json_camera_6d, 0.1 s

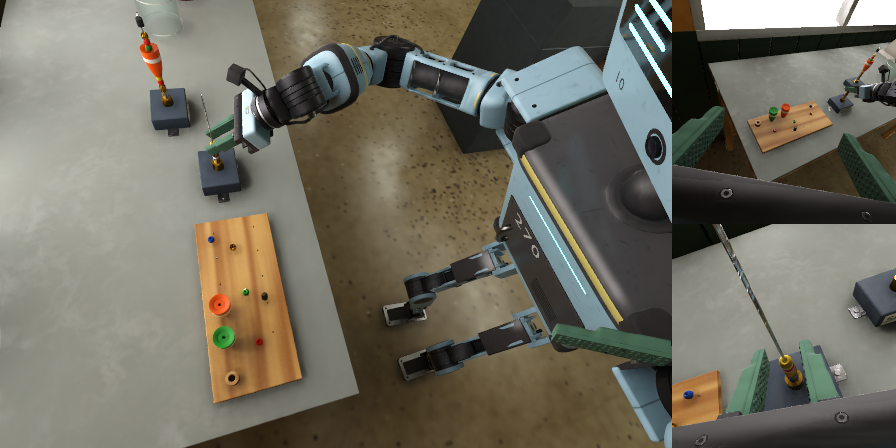R -242 -164 687, -87 32 37, -14 -89 44, 30. L 175 142 259, -91 -12 41, 33 -81 49, 110. Base. Camera 680, 15 -46 -87
{"right": {"position": [-0.242, -0.164, 0.687], "rotation": [-0.467, -0.338, -0.817, -0.135, -0.886, 0.444], "gripper": 0.030}, "left": {"position": [0.175, 0.142, 0.259], "rotation": [-0.269, -0.578, -0.770, 0.330, -0.807, 0.491], "gripper": 0.110}, "base": [0.000, 0.000, 0.000]}

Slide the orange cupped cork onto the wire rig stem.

{"right": {"position": [-0.240, -0.165, 0.687], "rotation": [-0.466, -0.338, -0.817, -0.135, -0.886, 0.444], "gripper": 0.030}, "left": {"position": [0.175, 0.142, 0.259], "rotation": [-0.269, -0.578, -0.770, 0.330, -0.807, 0.491], "gripper": 0.110}, "base": [0.000, 0.000, 0.000]}
